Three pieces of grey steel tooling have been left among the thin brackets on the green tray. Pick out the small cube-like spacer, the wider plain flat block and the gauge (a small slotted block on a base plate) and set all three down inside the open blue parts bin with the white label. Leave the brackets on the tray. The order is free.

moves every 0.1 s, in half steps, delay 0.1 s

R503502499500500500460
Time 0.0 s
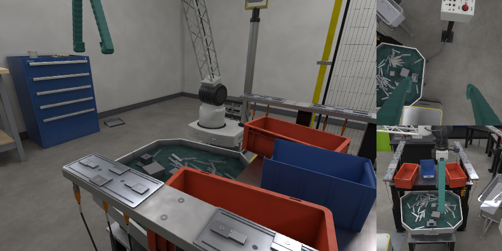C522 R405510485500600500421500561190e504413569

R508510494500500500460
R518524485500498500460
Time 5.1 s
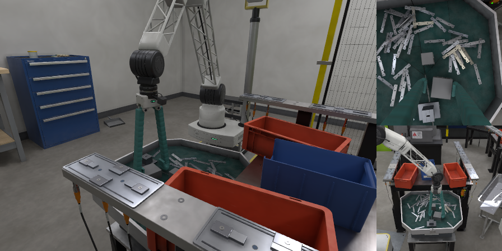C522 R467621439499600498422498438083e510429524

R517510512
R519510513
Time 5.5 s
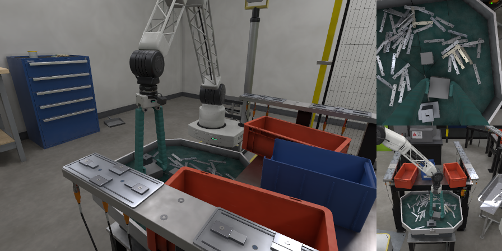C522 R467621440499600498422498438069e511429525

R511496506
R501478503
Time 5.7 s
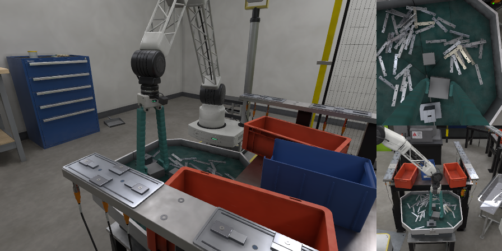C522 R469621441499600499422499437069e511428525

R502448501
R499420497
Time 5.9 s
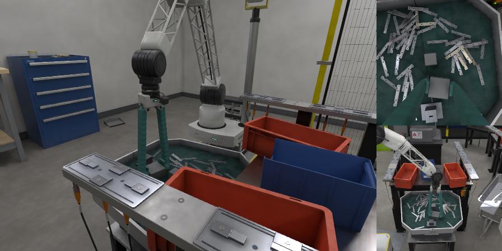C522 R470619441500600500422500437069e512427526

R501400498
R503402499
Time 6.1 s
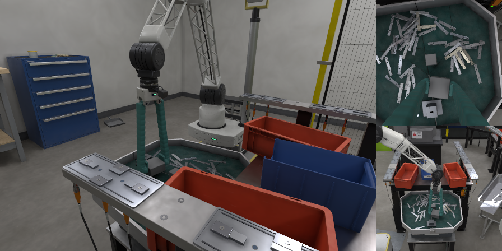C522 R469611441500600500422500438069e514424531

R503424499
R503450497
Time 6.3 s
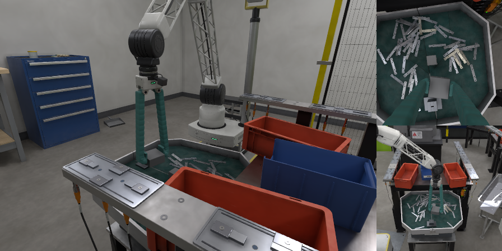C522 R469601441500600500422500438069e516422535

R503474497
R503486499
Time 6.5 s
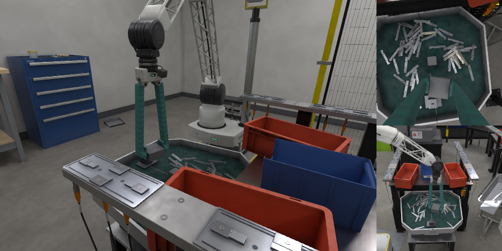C522 R469597441500600500422500438069e516421536

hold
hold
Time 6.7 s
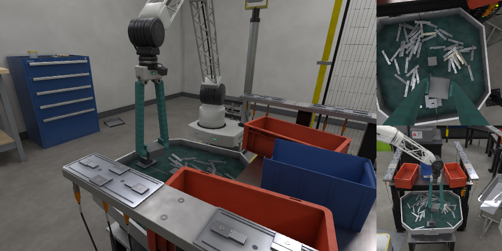C522 R470597441500600500422500438069e516421537

R518484491
R538474484
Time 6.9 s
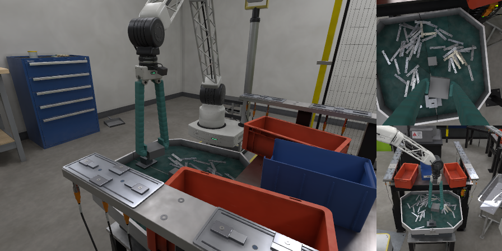C522 R470597441500600500422500438069e517421537

R559460472501506503500
R574454465500512500500
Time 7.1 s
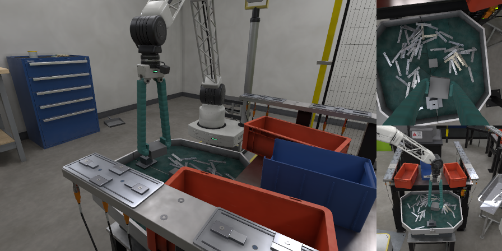C522 R474594439499600500422500438069e520420537

R586448456501518498500
R591450454499524497500
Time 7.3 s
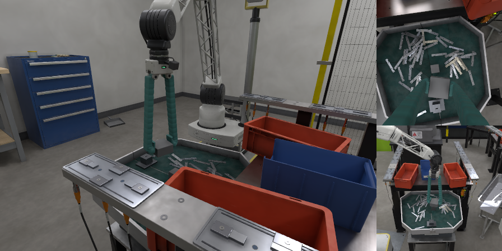C522 R483589435499600500418499442069e525420537

R591448447499530497500
R589446447499534497500
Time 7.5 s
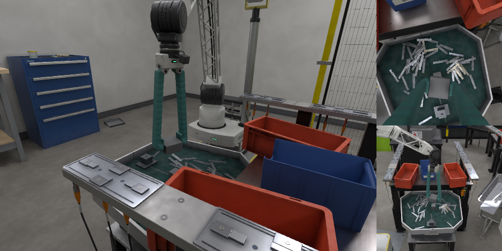C522 R492584430498600501413499451069e529419536

R587446446499536497500
R587450446497536497500
